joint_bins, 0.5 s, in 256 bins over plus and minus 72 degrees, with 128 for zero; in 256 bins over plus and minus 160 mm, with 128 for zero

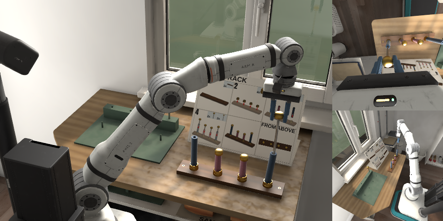R joints 57 33 49 0 98 -56, 394 -514 299, 0 0 -100, 1 100 0, 29. Torso joints 331. Base. Camera -860 -609 1038, 81 31 -51, 35 -94 -1

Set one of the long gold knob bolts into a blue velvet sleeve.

128 127 132 128 125 128 0 128 128 128 128
